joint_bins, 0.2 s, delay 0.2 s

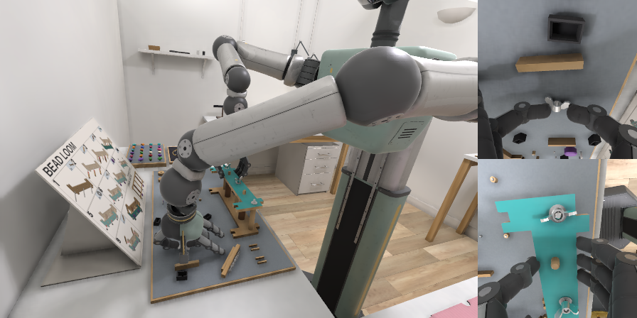R joints 108 41 -117 128 -70 1 -1, 406 -184 113, -1 0 -100, -100 9 1, 42, tips 0 -30 144, 23 29 146, 0 30 146, -23 30 146. L joints 93 8 -126 64 -42 31 -40, 615 9 24, -9 -33 -94, 96 -27 0, 16, tips 0 20 128, 23 -96 135, 0 -14 129, -23 -98 133. Torso joints 756. Camera 720 466 456, -43 -82 -37, -90 43 9

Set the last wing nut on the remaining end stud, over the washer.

128 128 128 128 128 128 128 57 128 131 128 128 126 127 128 127 127 128 127 127 127 125 127 125 127 129 127 40 128 128 128 128 130 130 128 128 128 128 128 128 128
